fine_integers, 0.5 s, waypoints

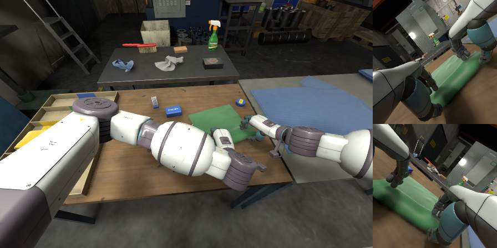R 582 -348 846, 33 5 -94, 89 32 33, 40, tips 21 28 153, 30 88 154, 6 88 154. L 528 -180 845, 34 5 -94, -94 2 -34, 36, tips 21 -30 153, 30 -87 154, 6 -87 155. Base. Head -6 50. Camera 205 -8 1406, 63 -6 -77, -10 -100 0
58207,-34785,84647,16669,23484,3442,3986,2117,2779,15312,2994,8788,15448,571,8822,15430,52766,-17990,84462,-19999,20201,-2996,3642,2147,-3017,15281,3003,-8670,15445,571,-8729,15453,0,0,0,-991,8808

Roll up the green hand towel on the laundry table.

58227,-34880,84145,16686,23490,3427,4079,2113,2777,15383,2947,8815,15450,642,8871,15431,52760,-17894,84003,-20148,20360,-2752,3888,2146,-2917,15281,3007,-8670,15447,568,-8753,15459,-8,0,-3,-991,8803
